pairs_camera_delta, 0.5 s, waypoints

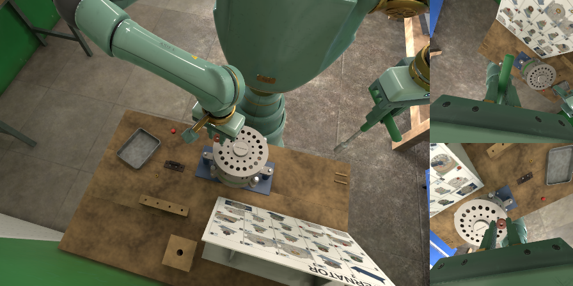R 7 -16 632, -1 40 92, -86 -47 20, 21. L 315 -50 466, -1 41 91, -99 11 -6, 14. Base. Camera 1574, 0 -41 -91

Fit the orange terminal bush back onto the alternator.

R: position x=+8 y=+4 z=-1 rotation rx=-0.3 ry=+0.3 rz=-0.2 grip=-10 | L: position x=-1 y=-1 z=+0 grip=-14 | base forward=+0 left=+0 turn_left=-0.1
